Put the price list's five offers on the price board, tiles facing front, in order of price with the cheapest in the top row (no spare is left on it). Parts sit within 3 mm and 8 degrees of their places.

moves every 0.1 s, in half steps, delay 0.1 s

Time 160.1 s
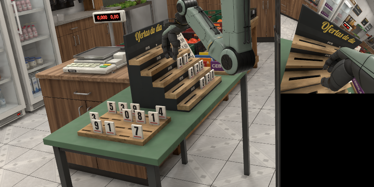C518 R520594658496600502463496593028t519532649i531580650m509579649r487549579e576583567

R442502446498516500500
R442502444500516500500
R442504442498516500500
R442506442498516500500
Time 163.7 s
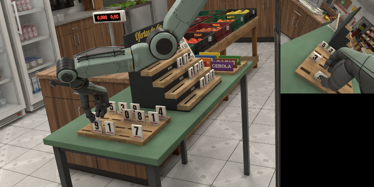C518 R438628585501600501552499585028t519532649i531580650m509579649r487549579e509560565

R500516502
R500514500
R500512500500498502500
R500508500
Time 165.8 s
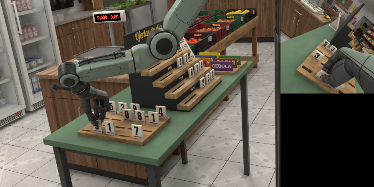C518 R438632585500600501552499586006t519541649i531566650m509566650r487549579e509560565

Rt501516496i499492498m499496498r500500496
Rm500495498
Ri498492497r500500497
Rm500494497r500500497
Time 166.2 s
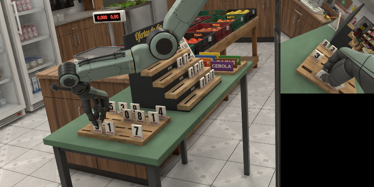C518 R438632585500600501552499586003t519544649i531565651m508567650r487549576e509560565

R500498500r500500497
R500494500r500501497
R500488500r500501497
R500486500
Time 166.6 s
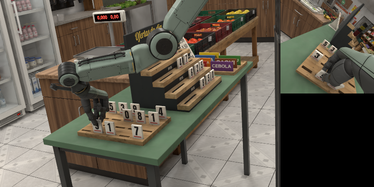C518 R438631585500600501552499586003t519544649i531565650m508567650r487549572e509560565

R500484500r500501497
R500486502502496500500
R504488504502490500500
R509486511500486500500r499501499
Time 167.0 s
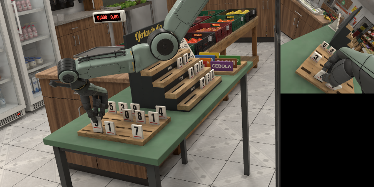C518 R438628585500600502550498587003t519544649i531565650m509567650r487551568e511561564

R514480521500482500500
R522474534500478500500
R531470543500476500500
R540462552500476500500
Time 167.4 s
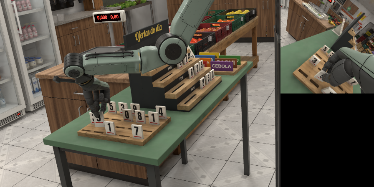C518 R441623591499600501536499593003t519544649i531565650m509567650r486551568e521568567

R544458560500476500500
R549456563502476500500
R553456563502476500500
R556454561502478500500
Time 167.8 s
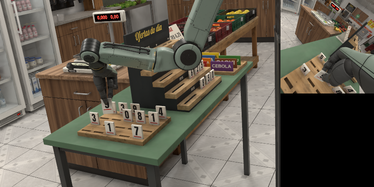C518 R451613604499600501519499598003t519544649i531565650m509567650r486551568e535576572

R558452560502480500500t503513496i498492497
R558452558502482500500
R558452556500484498500
R558450554500484498500
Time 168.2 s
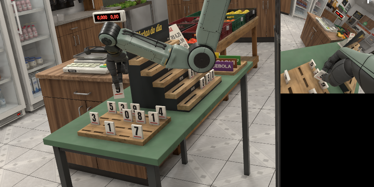C518 R464603617498600501503499600003t519544649i531565650m509567650r486551568e547579575

R560450554502484498500
R562452556502486498500
R562456558502486498500
R562462560502484498500
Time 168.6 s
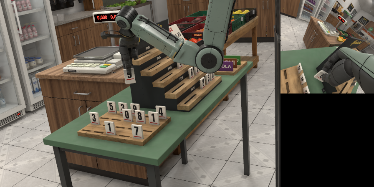C518 R477592630499600501491499600003t519544649i531565650m509567650r486551568e554581578

R563464564502484500500
R563470566502484500500
R561478568502484500500
R559484568502484500500
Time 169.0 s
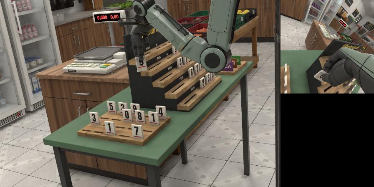C518 R491585644499600501478499598003t519544649i531565650m509567650r486551568e560582580

R557486567502484498500
R557490571502484500500
R558492573502484500500
R558494575502484500500
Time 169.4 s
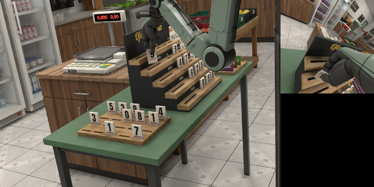C518 R504582659499600501466498594003t519544649i531565650m509567650r486551568e562581584

R556496577502486500500
R554498577502486500500
R552498577502486500500
R552496577504486500500
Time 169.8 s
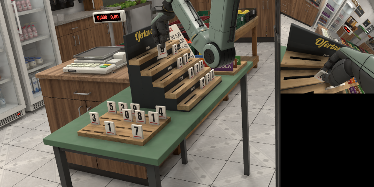C518 R516581676499600502455498589003t519544649i531565650m509567650r486551568e563580593

R554496577504488500500
R556496577502488500500
R556498575502486498500
R556500573502484500500i498491497m499495498
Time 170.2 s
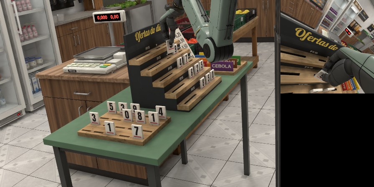C518 R528581694499600503446497584003t519544649i531565650m509567650r486551568e566577605

R556502573502484500500
R553504567502484500500
R550506559502484500500
R547512547502482502500
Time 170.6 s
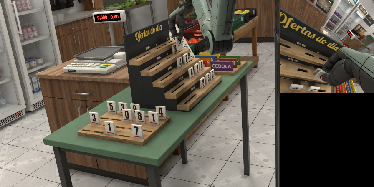C518 R540582709499600503435497576003t519544649i531565650m508567650r486551568e570572617

R542518536500480502500
R535526525500480502500
R526534515500480502500
R519544506498480500500
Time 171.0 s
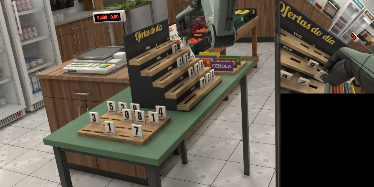C518 R548586716497600502424496565003t519544649i531565650m508567650r486551568e575569622

R514548501498482500500
R508544497500486500500
R504536498500492500500
R502526500500496500500
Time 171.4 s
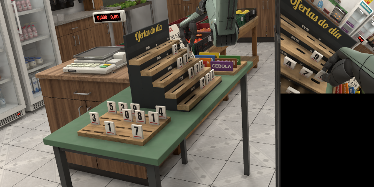C518 R550596717496600501417496555003t519544649i531565650m508567650r486551568e576569622

R502518500500496500500
hold
R500502498
hold
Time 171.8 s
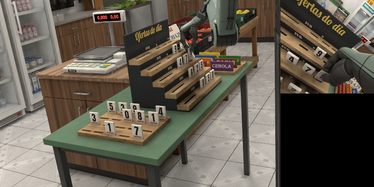C518 R551600717496600500416496554003t519544649i531565650m508567650r486551568e576570622

hold
R500500500500504500500
R500502502500506498500
R498502502498508498500
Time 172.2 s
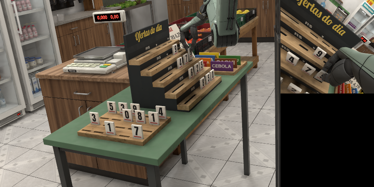C518 R551600716496600500417497555003t519544649i531565650m508567650r486551568e576570621

R498502500498508498500
hold
hold
hold
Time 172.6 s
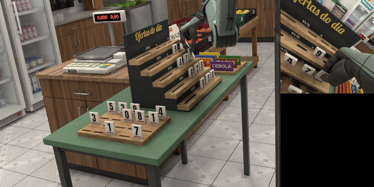C518 R551600717497600500419498558003t519544649i531565650m508567650r486551568e576570621

hold
R500502500498500502500
hold
R500502500
R500504500
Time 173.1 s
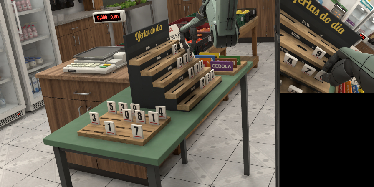C518 R551601717496600499419498558003t519544649i531565650m508567650r486551568e576570621

R500506498
R500508498
R500508500
hold
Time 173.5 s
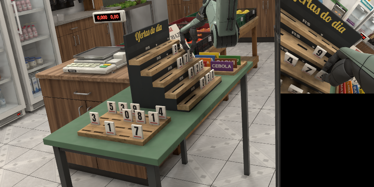C518 R551602717496600499419498558003t519544649i531565650m508567650r486551568e576570620

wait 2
Rt501507498i499495498m500498499
Rt500501500i500499500m500499500
Rt500499500i500501500m500501500
hold
